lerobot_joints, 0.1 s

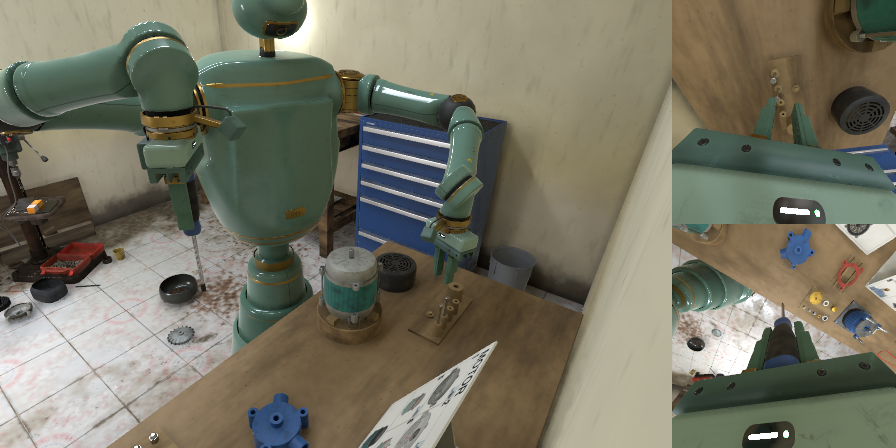R joints 119 63 -96 105 150 -127 28, 425 -332 413, 0 0 -100, 87 -49 0, 29. L joints 90 29 -106 82 114 -85 -19, 519 168 164, 0 -1 -100, -99 11 0, 24. Torso joints 407. Base. Camera 971 -456 676, -72 52 -47, 58 82 1
{"right_j1.pos": 118.6, "right_j2.pos": 62.7, "right_j3.pos": -96.3, "right_j4.pos": 105.3, "right_j5.pos": 150.1, "right_j6.pos": -127.0, "right_j7.pos": 28.3, "right_grip.pos": 26, "left_j1.pos": 90.5, "left_j2.pos": 29.4, "left_j3.pos": -105.9, "left_j4.pos": 81.8, "left_j5.pos": 114.5, "left_j6.pos": -85.4, "left_j7.pos": -18.7, "left_grip.pos": 21, "t1.pos": 407.4, "forward.pos": 0.0, "left.pos": 0.0, "turn_left.pos": 0.0}

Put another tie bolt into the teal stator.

{"right_j1.pos": 118.6, "right_j2.pos": 62.7, "right_j3.pos": -96.4, "right_j4.pos": 105.3, "right_j5.pos": 150.2, "right_j6.pos": -127.0, "right_j7.pos": 28.3, "right_grip.pos": 17, "left_j1.pos": 89.6, "left_j2.pos": 29.0, "left_j3.pos": -105.8, "left_j4.pos": 78.4, "left_j5.pos": 113.9, "left_j6.pos": -84.9, "left_j7.pos": -18.9, "left_grip.pos": 21, "t1.pos": 407.5, "forward.pos": 0.0, "left.pos": 0.0, "turn_left.pos": 0.0}
